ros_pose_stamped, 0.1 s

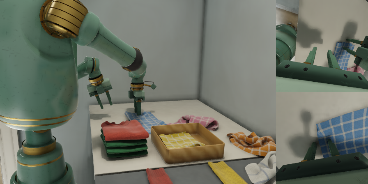R 505 25 814, 2 -1 -100, -37 -93 1, 38. L 343 68 871, 33 -3 -94, 86 -39 32, 36. Base. Camera -233 -977 1222, 58 78 -24, 81 -59 1
right_pose: {position: {x: 0.5053, y: 0.0252, z: 0.8137}, orientation: {x: 0.982, y: -0.187, z: 0.010, w: 0.005}}
right_gripper: {position: 0.0385}
left_pose: {position: {x: 0.3430, y: 0.0680, z: 0.8707}, orientation: {x: 0.822, y: 0.543, z: 0.132, w: 0.108}}
left_gripper: {position: 0.0361}
base: {forward: 0.0000, left: 0.0000, turn_left: 0.000}

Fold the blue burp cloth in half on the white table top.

right_pose: {position: {x: 0.5055, y: 0.0252, z: 0.8093}, orientation: {x: 0.982, y: -0.191, z: 0.009, w: 0.003}}
right_gripper: {position: 0.0383}
left_pose: {position: {x: 0.3441, y: 0.0681, z: 0.8701}, orientation: {x: 0.823, y: 0.543, z: 0.132, w: 0.107}}
base: {forward: 0.0001, left: 0.0001, turn_left: 0.000}
